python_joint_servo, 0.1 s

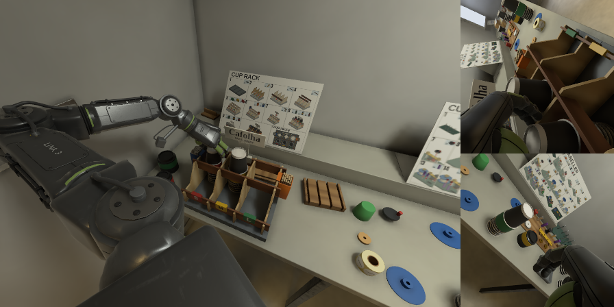R joints 132 96 -106 128 81 -78 1, 380 -403 312, 14 -31 -94, 91 42 0, 71, tips 15 4 125, 24 90 126, 6 90 126, -9 40 66, -22 39 60. L joints 80 118 -91 111 125 -48 -92, 302 509 181, 36 22 -91, -50 86 1, 62, tips 15 -8 124, 24 -86 125, 6 -85 126, -10 -41 58, -21 -40 53. Torso joints 418. Base. Head 55 42. Camera 67 69 614, 43 61 -67, 82 -57 0
right.servo_j([2.309, 1.679, -1.854, 2.229, 1.408, -1.358, 0.018])
right.gripper.move(0.071)
right.move_thumb(0.015, 0.004, 0.125)
right.move_index(0.024, 0.090, 0.126)
right.move_middle(0.006, 0.090, 0.126)
right.move_ring(-0.009, 0.040, 0.066)
right.move_little(-0.022, 0.039, 0.060)
left.servo_j([1.390, 2.068, -1.580, 1.945, 2.187, -0.839, -1.598])
left.gripper.move(0.062)
left.move_thumb(0.015, -0.008, 0.124)
left.move_index(0.024, -0.086, 0.125)
left.move_middle(0.006, -0.085, 0.126)
left.move_ring(-0.010, -0.041, 0.058)
left.move_little(-0.021, -0.040, 0.053)
torso.move(0.418)
base.move(0.000, 0.000, 0.000)
head.move(0.959, 0.735)

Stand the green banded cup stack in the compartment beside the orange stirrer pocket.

right.gripper.move(0.072)
right.move_thumb(0.015, 0.003, 0.125)
right.move_little(-0.021, 0.039, 0.060)
left.gripper.move(0.064)
left.move_thumb(0.015, -0.007, 0.124)
left.move_middle(0.006, -0.086, 0.126)
left.move_ring(-0.010, -0.041, 0.063)
left.move_little(-0.021, -0.040, 0.056)
